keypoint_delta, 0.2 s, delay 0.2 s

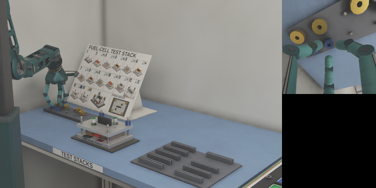R -368 593 1942, 0 100 0, -10 0 -100, 31, tips 0 -23 152, 21 12 152, -21 12 152. Base. Camera 641, 0 27 96, 100 0 0

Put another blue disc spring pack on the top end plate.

R502523500500501495500501504t500501500i499500500m500500500 B500500500
